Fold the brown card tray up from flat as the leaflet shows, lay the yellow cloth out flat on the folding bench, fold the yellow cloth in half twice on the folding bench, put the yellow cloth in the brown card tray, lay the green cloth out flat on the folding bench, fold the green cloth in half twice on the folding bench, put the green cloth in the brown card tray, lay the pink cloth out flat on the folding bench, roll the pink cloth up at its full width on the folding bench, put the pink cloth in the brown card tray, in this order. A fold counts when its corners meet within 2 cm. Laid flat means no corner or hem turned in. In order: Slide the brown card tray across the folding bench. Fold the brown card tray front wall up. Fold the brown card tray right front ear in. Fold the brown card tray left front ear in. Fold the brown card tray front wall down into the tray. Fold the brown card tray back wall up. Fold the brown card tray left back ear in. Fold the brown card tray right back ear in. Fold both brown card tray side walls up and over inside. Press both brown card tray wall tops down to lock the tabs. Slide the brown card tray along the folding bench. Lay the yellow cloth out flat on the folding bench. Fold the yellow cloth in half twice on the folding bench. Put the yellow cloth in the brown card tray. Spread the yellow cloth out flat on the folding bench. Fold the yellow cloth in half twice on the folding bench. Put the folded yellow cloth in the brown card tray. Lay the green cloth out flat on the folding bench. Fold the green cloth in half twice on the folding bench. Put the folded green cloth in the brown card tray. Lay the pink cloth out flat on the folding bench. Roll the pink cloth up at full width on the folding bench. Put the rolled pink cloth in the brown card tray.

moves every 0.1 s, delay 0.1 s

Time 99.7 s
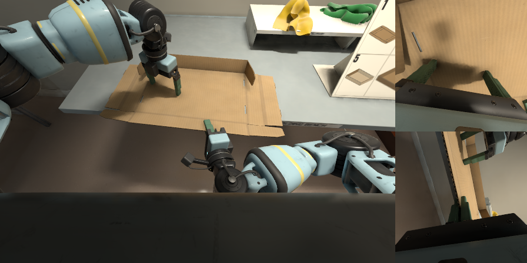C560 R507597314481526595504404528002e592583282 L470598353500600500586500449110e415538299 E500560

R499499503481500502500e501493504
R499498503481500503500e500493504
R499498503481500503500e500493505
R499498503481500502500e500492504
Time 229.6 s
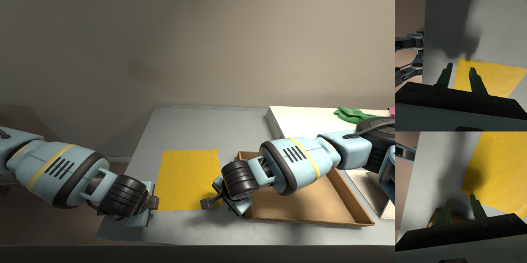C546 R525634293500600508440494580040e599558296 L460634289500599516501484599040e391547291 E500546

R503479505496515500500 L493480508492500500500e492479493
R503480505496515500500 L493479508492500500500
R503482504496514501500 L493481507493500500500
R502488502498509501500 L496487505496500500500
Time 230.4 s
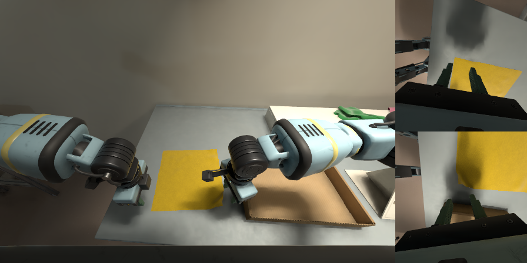C546 R527621295499600500467500594040e603552294 L456621293500600500501500600040e385536285 E500546

R491517504500488500500
R489521504500486500500e485507506
R488520504500486500500
R489519504500486500500
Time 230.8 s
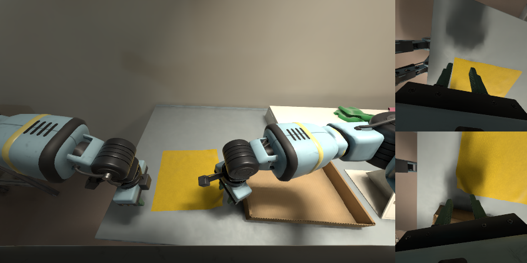C546 R524627296500600499453500588040e599555296 L456621293500600500501500600040e385536286 E500546

R490519503500486500500
R490520503501486500500
R490519503501487500500
R493516502500492500500
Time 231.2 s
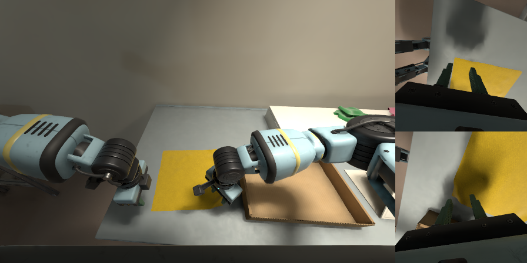C546 R519636298500600500435500576040e593559298 L456622293500600500501500600040e385536286 E500546

R497513501
R500511500
R500510500
hold
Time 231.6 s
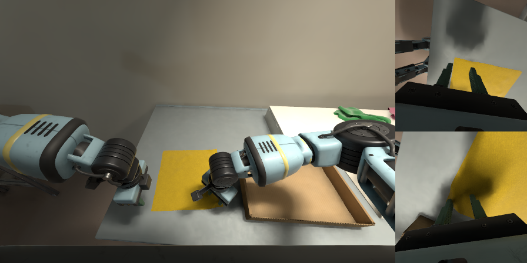C546 R517643298500600500430500571040e590563298 L456621293500600500501500600040e385536286 E500546

R500501500 L500500500
hold
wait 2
R501500499500500500503
R502500498500500500507
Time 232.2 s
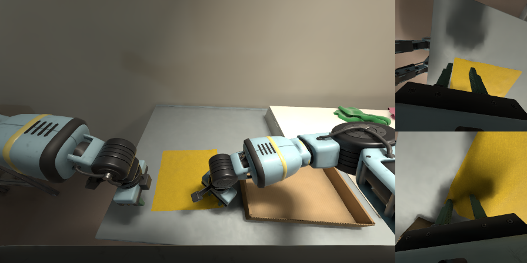C546 R517644299500600500430500572040e590564298 L456621293500600500501500600040e385536286 E500546

hold
R502500499500500500504
R502500498
R502500498
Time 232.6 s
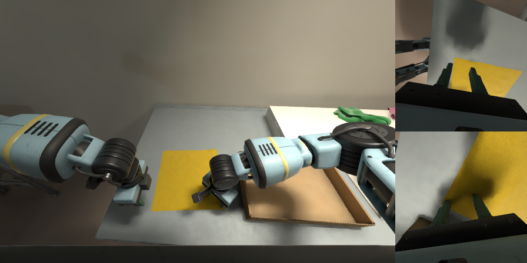C546 R518644298500600500430500571051e591564298 L456621293500600500501500600040e385536286 E500546

hold
hold
hold
R499486500
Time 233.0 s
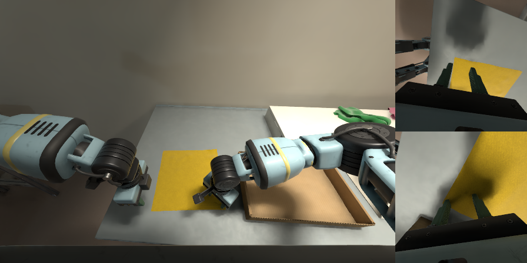C546 R518644297500600500430500571051e591564298 L456621293500600500501500600040e385536286 E500546

R499475502500501500503 L500500502
R500480513500505500503 L501503514
R501492524500510500493e500492501 L502506526
R502497532500512500500e499494501 L502507533
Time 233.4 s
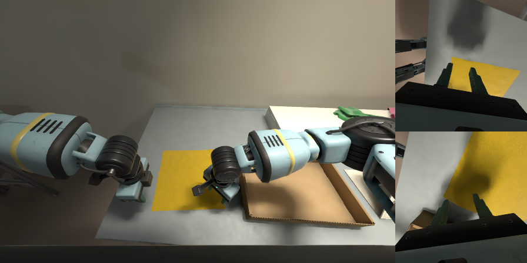C546 R518637301500600500434500575053e592560299 L456623298500600500501500600040e386537287 E500546

R501497533500513500500 L502506534500500500503
R501498531500513500500 L502506532
R502498531500513500496 L502506532501500500495
R502498531500513500500 L502506533
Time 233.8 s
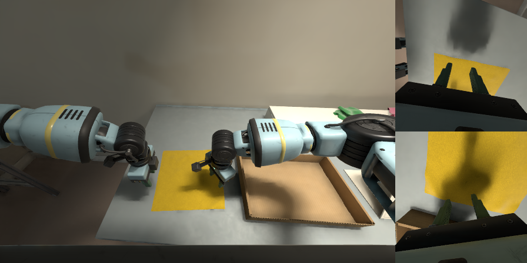C546 R519636315500600500450500587043e591558299 L457625312500600499501501600043e390539289 E500546

R503499530500512500500 L502506533500500500500e513503509
R502499530500512500500 L502506532e514503509
R502499531501513500496 L502506532e514505508
R501498532501513500500 L502505532
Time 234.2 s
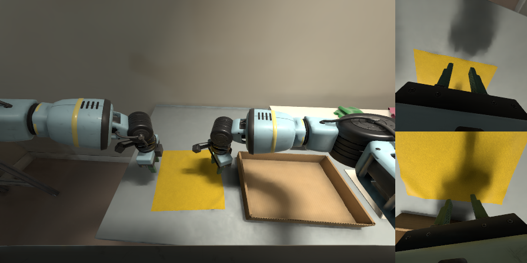C546 R520635329500600499468501595039e589559300 L458628326499600499501501600038e395540293 E500546

R501498532500512500500 L502505532
R501498531500512500500 L503506532
R502498531501513500497e486498505 L504506532501500500503
R502497531501513500507 L504506532
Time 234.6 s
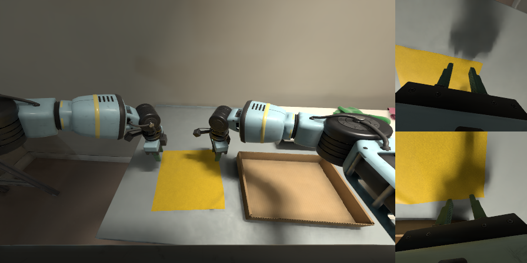C546 R521634343500600499487501599036e583560301 L459631341500600499501501600038e402544297 E500546

R502496529501511500500 L502506529500500500495
R501498518500507500500 L501503519
L501501506
hold
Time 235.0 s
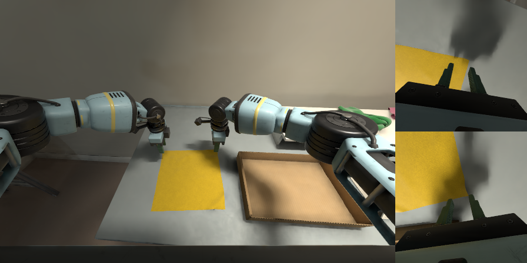C546 R521633353500600499501501600036e577559302 L460632351500600499501501600036e410548300 E500546

hold
hold
hold
R501508500 L501509500
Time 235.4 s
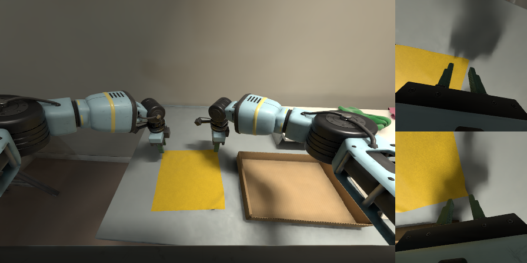C546 R521633353500600500501500600036e577559302 L460632351500600500501500600036e410548300 E500546

R501516500499499500500 L501517501499499500500
R500520500498499500500 L502520501498499500500
R500518501498499500500 L502518502498499500500
R500513500 L501514501
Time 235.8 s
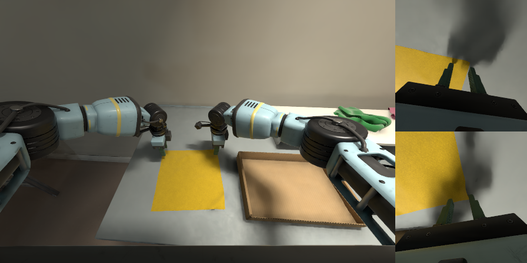C546 R521640353500600498500502600036e575563302 L461639351500600498500502600036e412552300 E500546

R500508500 L501509500
R500506500 L500507500
R500506500 L500507500
R500504500 L500504500
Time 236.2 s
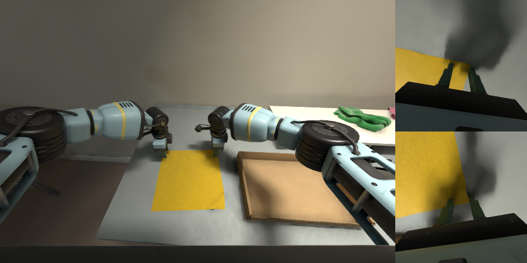C546 R521644353500600497499503600036e573565302 L461643351500600497499503600036e414556301 E500546

hold
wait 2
R500501499500500500495 L500501499500500500496
R501501498500500500490 L500501498500500500491
R501501497 L499501498
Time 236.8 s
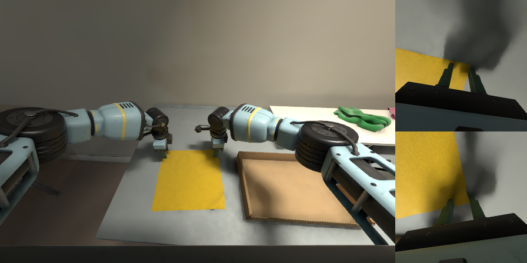C546 R521644353500600498499502600032e573566302 L461644351500600498499502600032e414556301 E500546

R500501497500500500496 L499501498500500500495
R500501497 L499501497
R500500498499500500495 L500501497499500500496
R500500498 L500502497
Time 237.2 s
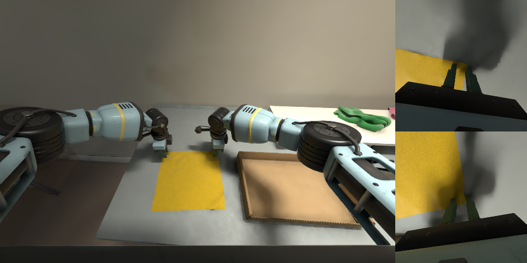C546 R522644352500600498499502600022e575566302 L461644350500600498499502600022e413556301 E500546

R499500498500500500496 L500502497499500500495e501497500
R500500497 L500502496
R500500497500500500496 L500502496500500500496
R500501498 L500502497
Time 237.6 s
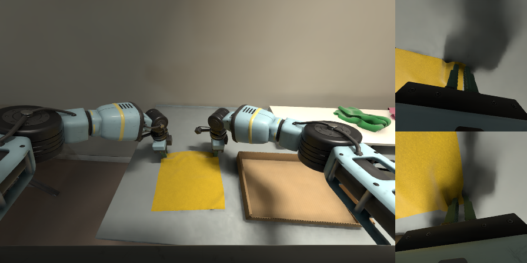C546 R521644351500600497499503600014e575566302 L461644350500600497499503600013e413555301 E500546

R500500498500500500497 L500502497500500501497
R500500498 L500502497
R500500498500500500495 L500502497499500500495
R500500497 L500503497
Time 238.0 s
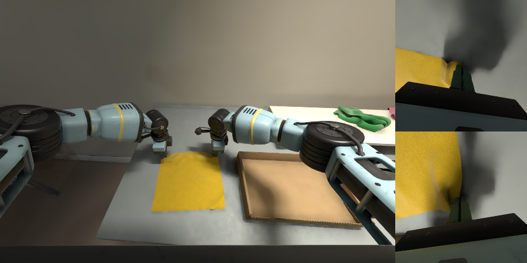C546 R522644350500600497499503600003e576566301 L461644349499600498499502600003e413554301 E500546

L500503497
R500501499
hold
hold
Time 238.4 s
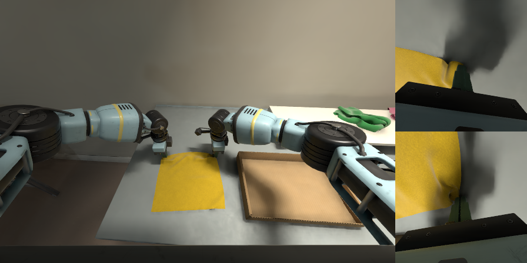C546 R522644349500600498499502600001e577566301 L461644348500600498499502600000e412554301 E500546

hold
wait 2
R500496500501500500500 L499503499503500500500
R500493501502500500500e505492501 L499503500506500500500
R500494505502500500500e502493501 L499503502
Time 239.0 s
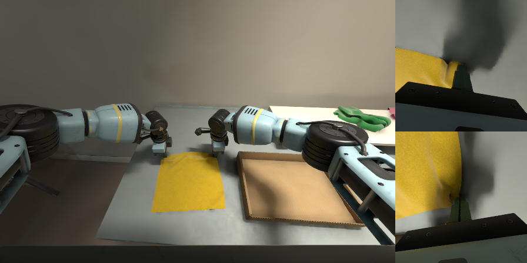C546 R521643349500600499499501600001e577565301 L461644348500600501499499600000e411554300 E500546

R501497507e498497501 L499503505
R501499508 L498503508
R500500508 L498503509
R500499508 L498503509
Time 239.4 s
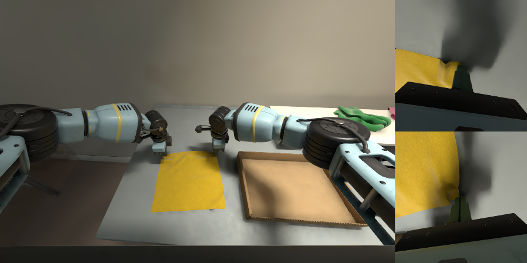C546 R522641351500600500499500600001e577563302 L461644350500600503499497600000e411554300 E500546

R501499508 L499503509501500500500
R501499508 L499503509
R500500507 L500502509
R500500505 L500498505498500500500
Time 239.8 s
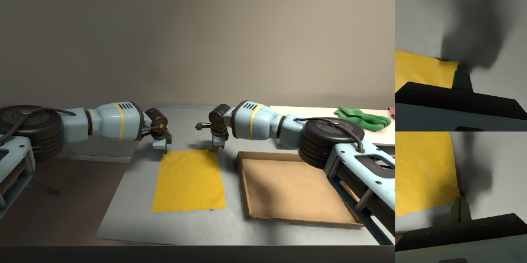C546 R522641355500600500499500600001e574564302 L460644354500600503499497600000e413555301 E500546

L500494501497500500500
L501494500498500500500
hold
hold
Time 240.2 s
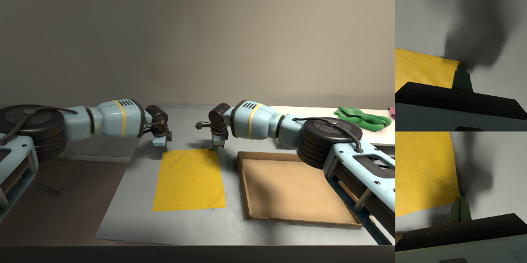C546 R522641355500600500499500600001e573564302 L461642354500600500499500600000e415555301 E500546

hold
hold
hold
hold
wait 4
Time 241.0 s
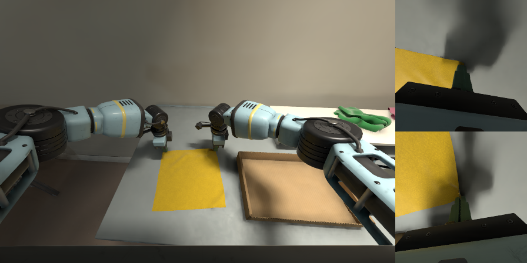C546 R522641355500600500499500600001e573564302 L461642354500600500499500600000e415555301 E500546

hold
hold
hold
hold
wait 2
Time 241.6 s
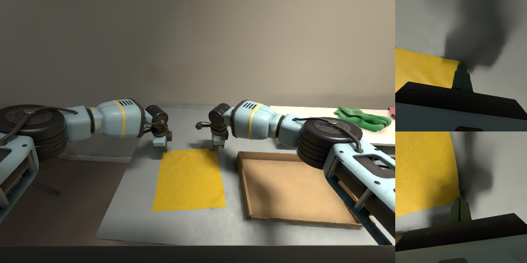C546 R522641355500600500499500600001e573564302 L461642354500600500499500600000e415555301 E500546

hold
hold
hold
hold
hold
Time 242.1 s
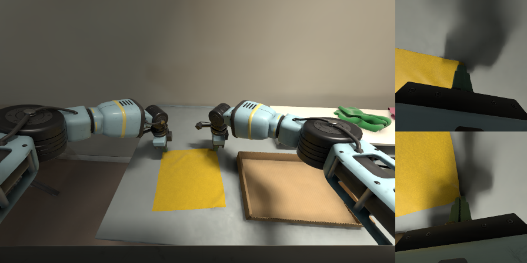C546 R522641355500600500499500600001e573564302 L461642354500600500499500600000e415555301 E500546

hold
hold
hold
hold
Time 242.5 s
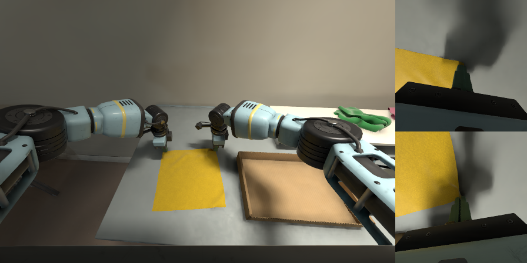C546 R522641355500600500499500600001e573564302 L461642354500600500499500600000e415555301 E500546

hold
hold
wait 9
L500499496500500500514
L499498492500500500525
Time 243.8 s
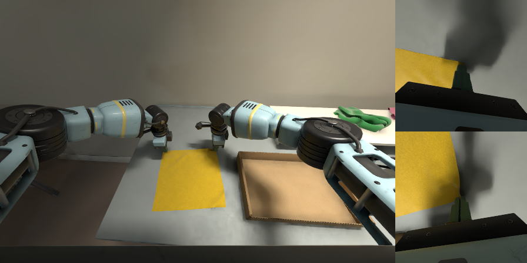C546 R522641355500600500499500600001e573564302 L461642354500600500499500600000e415555301 E500546

L499498491
L500499492500500500518
L501499492
L501500491
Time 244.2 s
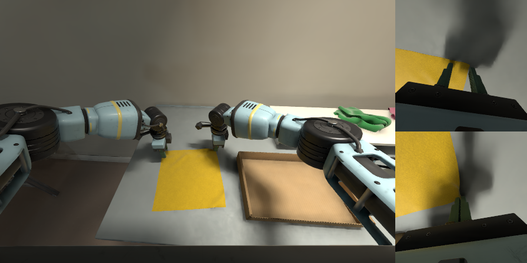C546 R522641355500600500499500600001e573564302 L461641350500600500499500600038e412553300 E500546

L500503494
L499506498
L500508500
L501507501
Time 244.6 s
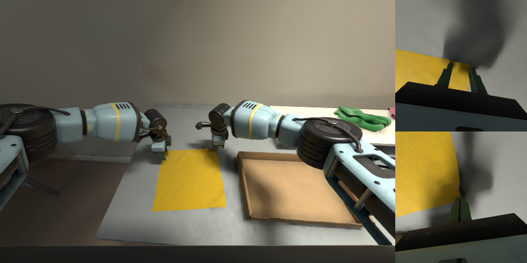C546 R522641355500600500499500600001e573564302 L460643348500600500499500600038e411553300 E500546

L501504501
hold
hold
hold
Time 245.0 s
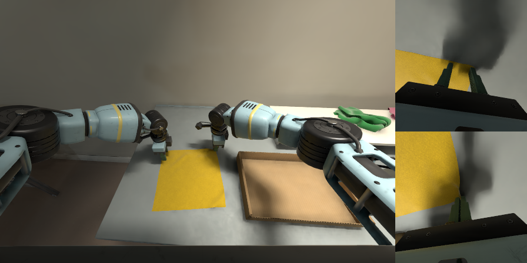C546 R522641355500600500499500600001e573564302 L461644349500600500499500600038e412554300 E500546

hold
L500502499500500500494
L500502498500500500490
L500503498
L500503497500500500490
R500500500
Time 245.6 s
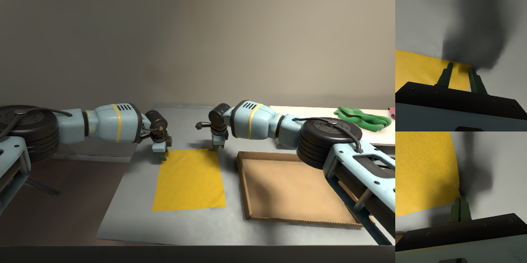C546 R522641355500600500499500600001e573564302 L461644348500600500499500600038e411554300 E500546

L499503498500500501490
L499503497500500501490
L499503497500500500490
L499503497
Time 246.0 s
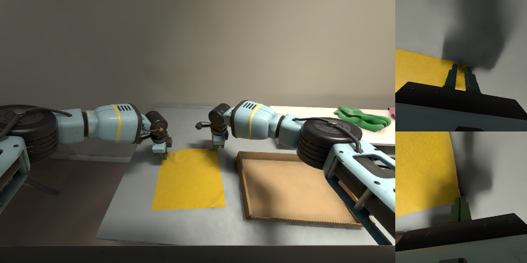C546 R522641355500600500499500600001e573564302 L461644347499600500499500600019e411554300 E500546

L499503497500500500497
hold
L500503498499500500497
L500503497
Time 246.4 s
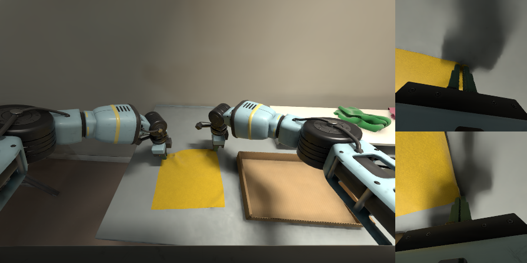C546 R522641355500600500499500600001e573564302 L461644347500600501499499600009e410554300 E500546

L500502497500500500495
L499502496
L499503497
hold
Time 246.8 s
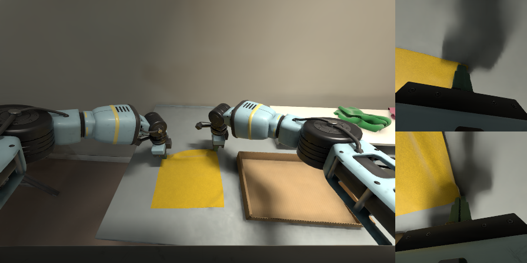C546 R522641355500600500499500600001e573564302 L461644345500600500499500600000e409553300 E500546

hold
hold
L500503498
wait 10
L500497499
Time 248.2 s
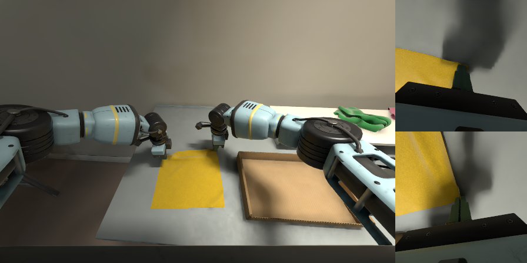C546 R522641355500600500499500600001e573564302 L461644345500600501499499600000e409553300 E500546

L500491500
L500486501
L500487500
L500492500
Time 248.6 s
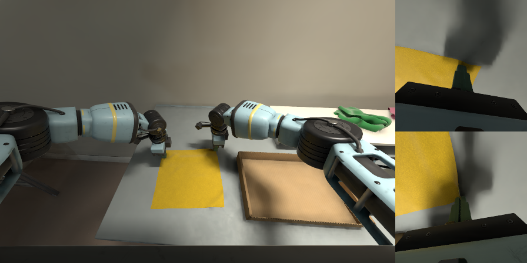C546 R522641355500600500499500600001e573564302 L461640345500600500499500600000e409552299 E500546

L500497500
L500500500
hold
hold
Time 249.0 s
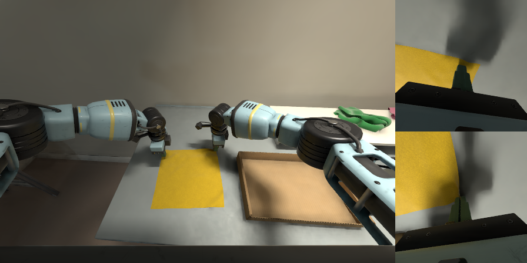C546 R522641355500600500499500600001e573564302 L461638345500600500499500600000e408550299 E500546

hold
hold
hold
hold
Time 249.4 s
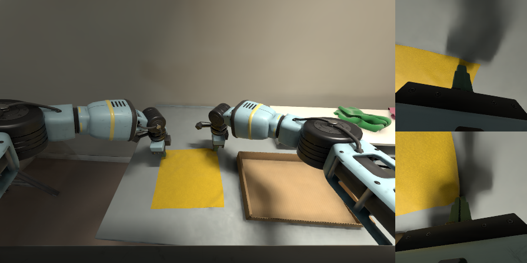C546 R522641355500600500499500600001e573564302 L461638345500600500499500600000e408550299 E500546

hold
hold
hold
hold
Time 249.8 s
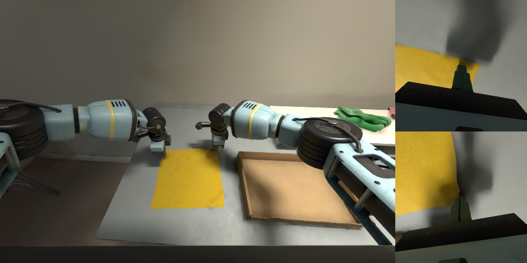C546 R522641355500600500499500600001e573564302 L461638345500600500499500600000e408550299 E500546

hold
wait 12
L500502503500501500519
L501503507500501500539
L501504508e509501503
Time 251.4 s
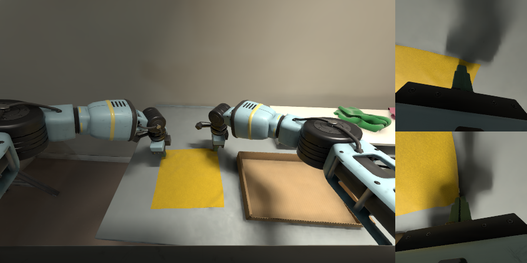C546 R522641355500600500499500600001e573564302 L461639346500600500499500600004e408551299 E500546

L501504508500501500539
L501503508
L500505507
L500506505
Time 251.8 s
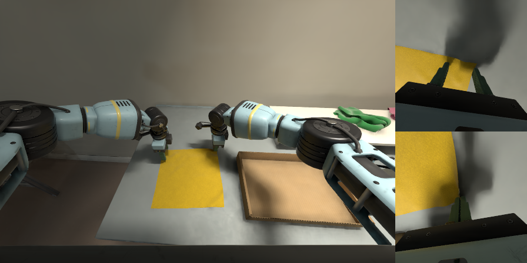C546 R522641355500600500499500600001e573564302 L461641349500600500500500600058e412552301 E500546

L501507501
L501507500
L500507500
L499505500
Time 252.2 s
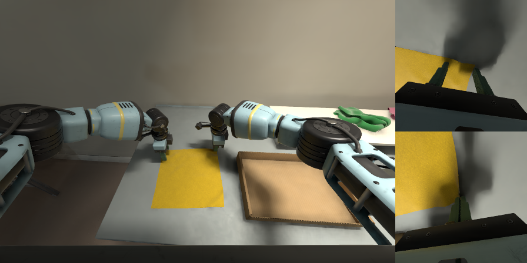C546 R522641355500600500499500600001e573564302 L462643351500600500500500600058e413554301 E500546

hold
hold
hold
L499502499500500501495
L499502498500500501490
